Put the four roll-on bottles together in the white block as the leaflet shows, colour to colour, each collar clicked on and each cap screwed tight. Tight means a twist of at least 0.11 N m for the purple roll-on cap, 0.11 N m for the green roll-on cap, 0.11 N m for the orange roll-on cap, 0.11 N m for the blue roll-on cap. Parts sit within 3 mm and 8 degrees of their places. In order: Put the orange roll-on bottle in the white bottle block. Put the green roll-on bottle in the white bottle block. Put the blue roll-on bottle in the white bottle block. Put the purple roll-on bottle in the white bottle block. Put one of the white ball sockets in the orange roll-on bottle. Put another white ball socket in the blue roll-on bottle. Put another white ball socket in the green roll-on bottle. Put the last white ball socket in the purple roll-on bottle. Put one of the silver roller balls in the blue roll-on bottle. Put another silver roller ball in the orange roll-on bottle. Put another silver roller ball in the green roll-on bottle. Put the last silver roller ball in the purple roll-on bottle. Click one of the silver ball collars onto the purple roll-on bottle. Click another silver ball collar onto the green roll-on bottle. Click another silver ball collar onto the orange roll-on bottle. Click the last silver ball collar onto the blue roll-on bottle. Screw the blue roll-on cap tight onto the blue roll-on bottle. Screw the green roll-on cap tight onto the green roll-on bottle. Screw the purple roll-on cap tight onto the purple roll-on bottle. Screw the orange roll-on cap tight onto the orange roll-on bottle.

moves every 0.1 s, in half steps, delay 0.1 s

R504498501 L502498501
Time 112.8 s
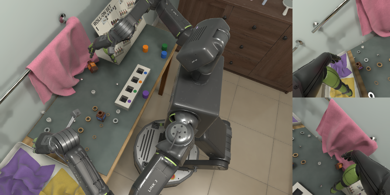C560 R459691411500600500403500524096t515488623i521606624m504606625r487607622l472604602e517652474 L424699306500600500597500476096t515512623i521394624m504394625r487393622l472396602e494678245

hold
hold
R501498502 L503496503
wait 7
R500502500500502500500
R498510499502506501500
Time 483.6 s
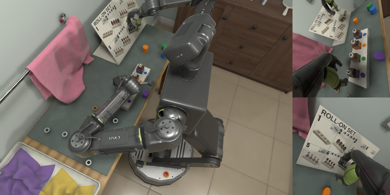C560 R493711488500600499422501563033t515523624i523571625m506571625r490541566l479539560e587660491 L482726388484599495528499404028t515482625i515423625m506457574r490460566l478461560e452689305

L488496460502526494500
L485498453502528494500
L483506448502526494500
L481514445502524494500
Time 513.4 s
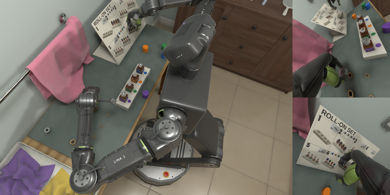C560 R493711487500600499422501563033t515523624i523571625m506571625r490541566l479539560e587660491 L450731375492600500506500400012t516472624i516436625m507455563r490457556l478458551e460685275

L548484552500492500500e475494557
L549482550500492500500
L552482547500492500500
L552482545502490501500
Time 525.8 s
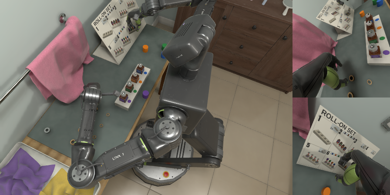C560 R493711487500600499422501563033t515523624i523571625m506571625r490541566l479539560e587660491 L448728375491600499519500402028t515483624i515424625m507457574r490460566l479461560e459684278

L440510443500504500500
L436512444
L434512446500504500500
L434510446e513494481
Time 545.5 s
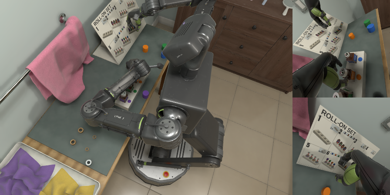C560 R493711487500600499422501563033t515523624i523571625m506571625r490541566l479539560e587660491 L497734422491600503526505404028t515483624i515424625m506457574r490459564l478461558e457692338

L501494498
L501488498
L501480496
L501474496
L501474496
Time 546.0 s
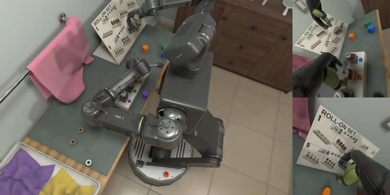C560 R493711487500600499422501563033t515523624i523571625m506571625r490541566l479539560e587660491 L497732422491600503526505404028t515483624i515424625m506457574r490459566l479461559e457691339

L502478499
L502486499
hold
hold
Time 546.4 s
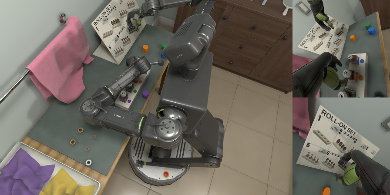C560 R493711487500600499422501563033t515523624i523571625m506571625r490541566l479539560e587660491 L497728422491600503526505404028t515483624i515424625m506457574r490459566l479461559e457689339

L493494494
L482490489
L466486481501500498500
L453484473
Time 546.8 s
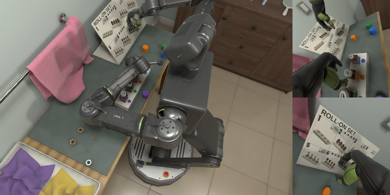C560 R493711488500600499422501563033t515523624i523571625m506571625r490541566l479539560e587660491 L496727421491600503526505404028t515483624i515424625m506457574r490459566l479461559e456688337

L445484459499500498500
L444486446497502497500
L449490433499502496500
L458494425499500496500e491490409
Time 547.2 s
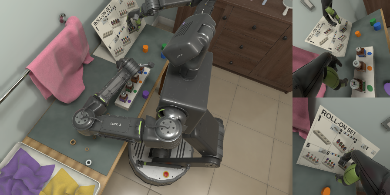C560 R493711487500600499422501563033t515523624i523571625m506571625r490541566l479539560e587660491 L484724413493600502525504403028t515483624i515424625m506457574r490459566l479461559e452686324

L461494422499500496500
L461494422497502495500
L463498420
L465502421497500497500
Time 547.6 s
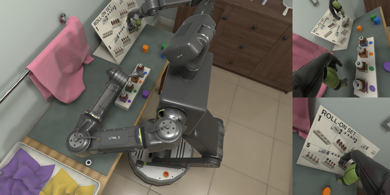C560 R493711487500600499422501563033t515523624i523571625m506571625r490541566l479539560e587660491 L475723397496600501525502403028t515483624i515424625m506457574r490459566l479461559e452685302

L467506421499500498500
L469508420499500498500
L473512421
L477514422e543492414
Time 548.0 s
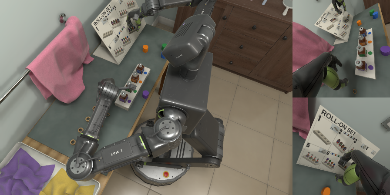C560 R493711487500600499422501563033t515523624i523571625m506571625r490541566l479539560e587660491 L468724379498600500525501403028t515483624i515424625m506457574r490459566l479461559e457685281

L479514422
L478516420
L478518418
L478516418
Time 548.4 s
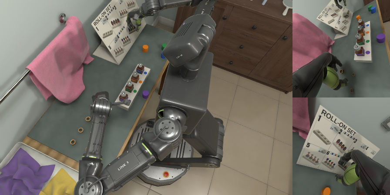C560 R493711487500600499422501563033t515523624i523571625m506571625r490541566l479539560e587660491 L463728362498600500525500403028t515483624i515424625m506457574r490459566l479461559e468683263

L478516420
L476516419
L478514420
L477514422
